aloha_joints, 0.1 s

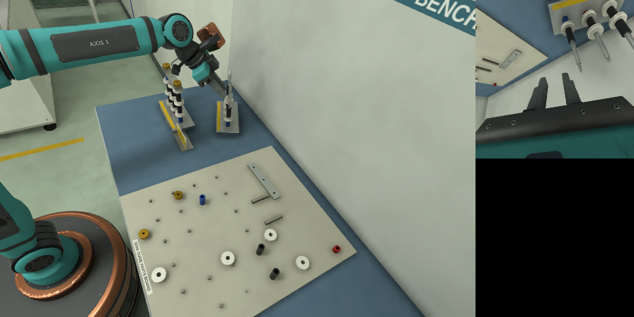R joints 3 -1 94 -25 56 43, 760 -114 218, 50 -38 -78, 61 79 0, 28. Base. Camera 304 -654 701, 48 45 -75, 76 -64 10
[0.050, -0.015, 1.632, -0.439, 0.985, 0.754, 0.25, 0.000, 0.000, 0.000]

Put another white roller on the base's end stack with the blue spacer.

[0.161, -0.076, 1.681, -0.382, 0.951, 0.634, 0.28, 0.000, 0.000, 0.000]
